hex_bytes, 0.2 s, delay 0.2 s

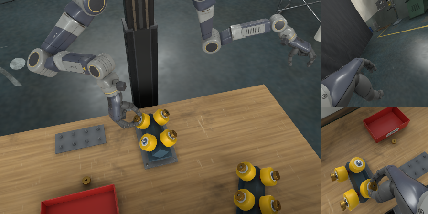R -93 744 581, 68 71 17, -45 60 -66, 21, tips 16 29 124, 24 64 126, 6 66 125, -10 43 56, -22 42 51. L 666 790 946, 20 97 -14, -94 23 26, 62, tips 15 -8 124, 24 -85 125, 6 -85 125, -10 -40 67, -21 -39 59. Base. Camera 870, 0 76 65, 100 0 0

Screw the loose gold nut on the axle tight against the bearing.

800800800800800800C2A7F870A84081D8A88298038728218008008008008008008008008008008008005AC800800800800800800800800800800800800800800800800800800
